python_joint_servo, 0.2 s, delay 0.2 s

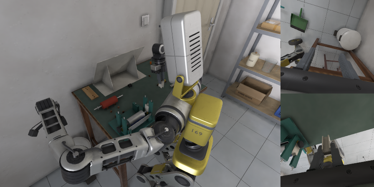R joints 82 67 -55 135 125 -111 100, 239 -227 196, -24 9 -97, -40 -92 1, 18. L joints 110 60 -107 85 -81 91 -83, 481 371 140, 1 0 -100, 96 -30 0, 60. Torso joints 337. Base. Camera -56 574 805, 37 -66 -65, -86 -50 2
right.servo_j([1.434, 1.166, -0.952, 2.348, 2.175, -1.934, 1.741])
right.gripper.move(0.018)
left.servo_j([1.912, 1.046, -1.863, 1.488, -1.407, 1.585, -1.453])
left.gripper.move(0.060)
torso.move(0.337)
base.move(0.000, 0.000, 0.000)

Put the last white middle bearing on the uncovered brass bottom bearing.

right.servo_j([1.722, 0.735, -1.202, 2.151, 2.198, -1.807, 1.949])
right.gripper.move(0.000)
left.servo_j([1.929, 1.043, -1.886, 1.488, -1.397, 1.578, -1.455])
